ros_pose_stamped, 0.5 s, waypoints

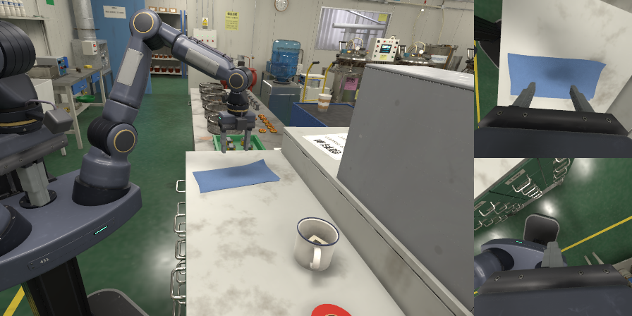R 329 -91 190, 0 0 -100, 35 -94 0, 0. L 334 462 101, 0 0 -100, 55 84 -1, 70. Camera 790 -213 456, -50 75 -43, 82 57 6
right_pose: {position: {x: 0.3293, y: -0.0908, z: 0.1904}, orientation: {x: -0.984, y: -0.175, z: 0.001, w: 0.001}}
right_gripper: {position: 0.0000}
left_pose: {position: {x: 0.3344, y: 0.4620, z: 0.1011}, orientation: {x: -0.287, y: -0.958, z: 0.002, w: 0.001}}
left_gripper: {position: 0.0696}

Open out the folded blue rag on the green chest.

right_pose: {position: {x: 0.3294, y: -0.0906, z: 0.1903}, orientation: {x: -0.984, y: -0.175, z: 0.001, w: 0.002}}
left_pose: {position: {x: 0.3399, y: 0.4671, z: 0.0131}, orientation: {x: -0.275, y: -0.961, z: -0.001, w: 0.001}}
